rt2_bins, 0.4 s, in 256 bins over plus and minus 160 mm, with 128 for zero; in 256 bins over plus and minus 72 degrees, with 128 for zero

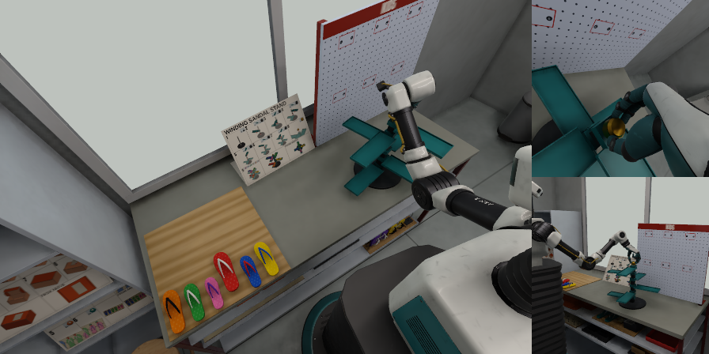R 593 -366 339, 1 1 -100, 74 -67 0, 25, tips 15 26 124, 24 66 125, 6 66 125, -10 42 56, -22 41 51. Base. Camera 9 286 1025, 60 -11 -79, -33 -93 -12

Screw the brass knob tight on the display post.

0 128 128 128 128 128 47 228 128 128 128 128 128 128 128 128 128 128 128 128 128 128 128 128 128 128
